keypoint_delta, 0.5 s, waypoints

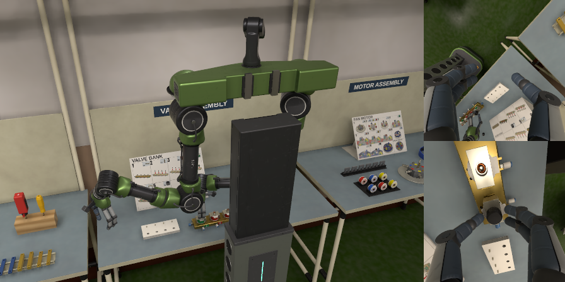R -64 1216 1432, 2 100 -9, 16 -9 -98, 35, tips 0 -27 145, 12 25 146, -12 26 146. L -445 974 1099, 0 100 0, -79 0 61, 60, tips 0 39 145, 12 -38 146, -12 -38 147. Base. Camera 2111, 0 48 88, 100 0 0

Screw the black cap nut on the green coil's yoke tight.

R491502493470500486558500542t500500500i500500500m500500500 L500500500496500503503500497i500501500m500500500 B500500500
